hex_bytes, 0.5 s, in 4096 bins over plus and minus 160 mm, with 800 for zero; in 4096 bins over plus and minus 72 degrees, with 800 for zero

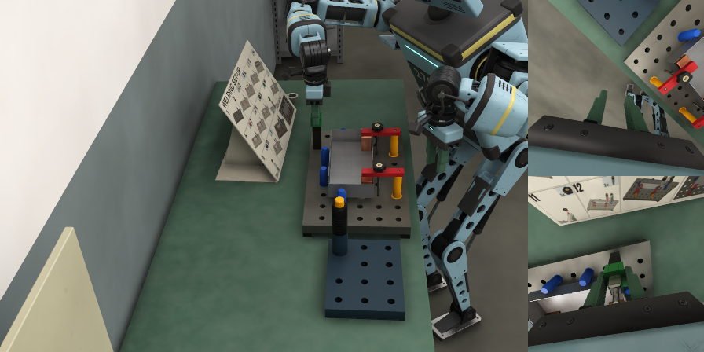R 80 1017 1681, 0 100 0, 12 0 99, 32. L 344 928 1288, 0 100 0, -39 0 92, 31. Base. Camera 1165, -4 59 81, 100 7 0

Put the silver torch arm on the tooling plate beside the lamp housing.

800802774800800800A0A800800800800800800B6C800800800
